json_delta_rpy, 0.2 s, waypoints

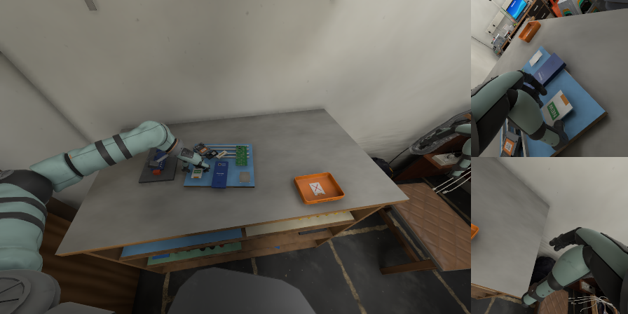R 460 -429 217, 0 0 -100, 100 0 0, 81, tips 13 -10 103, 18 89 104, 3 90 105. L 467 216 25, 0 0 -100, -12 99 0, 32, tips 13 -8 92, 13 -70 92, 5 -37 62. Base. Head 8 41. Camera 145 12 509, 65 11 -75, 15 -99 -2

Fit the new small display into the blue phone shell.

{"right": {"position": {"x": 0.1, "y": 0.1, "z": 0.0}, "rotation": {"roll": -0.1, "pitch": 0.0, "yaw": 0.0}}, "left": {"position": {"x": 0.1, "y": -0.5, "z": -9.5}, "thumb": {"thumb_x": -0.1, "thumb_y": 0.1, "thumb_z": 0.0}, "index": {"index_x": 0.0, "index_y": -0.1, "index_z": 0.0}, "middle": {"middle_x": 0.0, "middle_y": 0.0, "middle_z": -0.2}}, "base": {"forward": 0.0, "left": -0.1, "turn_left": 0.0}}
